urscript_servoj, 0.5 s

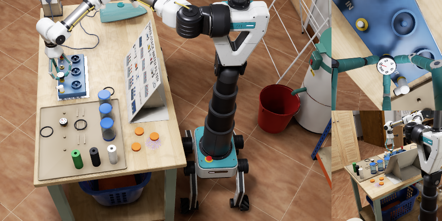R joints 86 137 -107 88 94 -70 -83, -93 -811 937, 1 1 -100, 84 55 1, 31, tips 0 -22 198, 18 11 198, -19 11 198. Torso joints 454. Base. Camera 1321 -378 2414, -62 4 -78, 5 100 1
servoj([1.4999, 2.3837, -1.8716, 1.5437, 1.6455, -1.2171, -1.4446])
rq_move(209)
set_thumb([0.000, -0.022, 0.198])
set_index([0.018, 0.011, 0.198])
set_middle([-0.019, 0.011, 0.198])
set_torso([0.454])
set_base([0.000, 0.000, 0.0000])

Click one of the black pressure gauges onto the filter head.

servoj([1.5083, 2.3760, -1.8872, 1.5340, 1.6435, -1.2078, -1.4466])
rq_move(231)
set_thumb([0.000, 0.001, 0.191])
set_index([-0.016, -0.009, 0.182])
set_middle([0.016, -0.008, 0.182])
